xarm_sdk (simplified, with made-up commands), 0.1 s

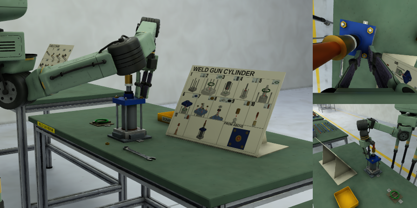R 699 36 172, -11 10 -99, 98 21 -8, 18. Base. Camera -196 -1355 408, 56 81 -17, 82 -57 0
arm.set_servo_cartesian([699.0, 35.7, 172.2, -175.2, -6.9, 101.3])
arm.set_gripper_position(131)
base.move(0.0, 0.0, 0.0)

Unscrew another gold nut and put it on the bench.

arm.set_servo_cartesian([702.1, 35.7, 171.3, -172.8, -3.9, 73.3])
arm.set_gripper_position(129)
base.move(-0.1, 0.0, 0.0)
